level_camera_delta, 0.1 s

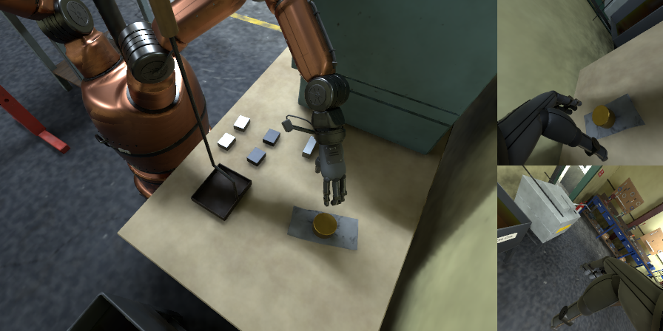R -727 419 227, 0 100 0, -55 0 -83, 81, tips 13 -10 103, 18 89 104, 3 90 105, -11 90 102. L 139 581 309, 1 100 -6, -14 6 99, 79, tips 12 6 104, 18 -84 106, 3 -85 106, -10 -86 102. Camera 717, -6 84 54, 100 7 0

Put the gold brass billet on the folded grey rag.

done
